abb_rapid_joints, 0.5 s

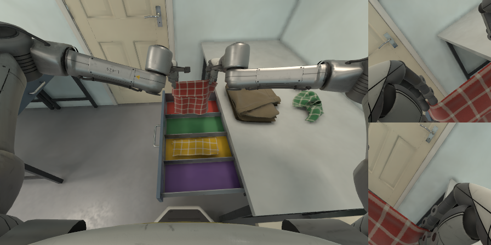R joints 77 57 -84 113 37 -59 83, 716 -131 966, 16 6 -98, 97 14 17, 0, tips 17 43 136, 26 56 136, 7 57 136, -11 51 132. L joints 89 48 -94 115 38 -68 104, 687 43 975, 17 -7 -98, -98 3 -17, 24, tips 15 -30 135, 25 -71 135, 6 -71 135, -11 -71 132. Torso joints 681. Base. Head 0 52. Camera 132 -1 1373, 62 0 -79, 0 -100 0
T_ROB_R: MoveAbsJ [77.2,57.0,-83.5,112.7,37.4,-59.5,83.1], vmax, fine, tool0;
T_ROB_R: g_MoveTo 0.0;
T_ROB_R: Set_thumb [17.1,42.9,135.5];
T_ROB_R: Set_index [26.3,56.5,136.4];
T_ROB_R: Set_middle [7.2,57.3,136.4];
T_ROB_R: Set_ring [-11.5,51.2,131.5];
T_ROB_L: MoveAbsJ [88.7,47.5,-94.0,115.1,37.5,-68.1,103.7], vmax, fine, tool0;
T_ROB_L: g_MoveTo 24.0;
T_ROB_L: Set_thumb [15.2,-30.4,134.5];
T_ROB_L: Set_index [24.9,-70.6,135.4];
T_ROB_L: Set_middle [6.3,-70.5,135.3];
T_ROB_L: Set_ring [-11.5,-71.3,131.8];
Set_torso [680.7];
Set_base [0.0,0.0,0.0];
Set_head [-0.1,51.6];

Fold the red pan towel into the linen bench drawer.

T_ROB_R: MoveAbsJ [77.5,57.0,-83.5,112.9,37.6,-59.9,83.1], vmax, fine, tool0;
T_ROB_R: g_MoveTo 0.5;
T_ROB_R: Set_thumb [19.7,64.6,127.6];
T_ROB_R: Set_index [22.6,43.5,132.1];
T_ROB_R: Set_middle [6.4,50.1,133.1];
T_ROB_L: MoveAbsJ [88.8,47.6,-93.9,115.3,37.7,-68.2,103.7], vmax, fine, tool0;
T_ROB_L: g_MoveTo 23.9;
T_ROB_L: Set_thumb [14.8,-30.0,134.2];
T_ROB_L: Set_index [24.8,-70.5,135.4];
T_ROB_L: Set_middle [6.6,-71.0,135.2];
T_ROB_L: Set_ring [-11.5,-71.4,131.8];
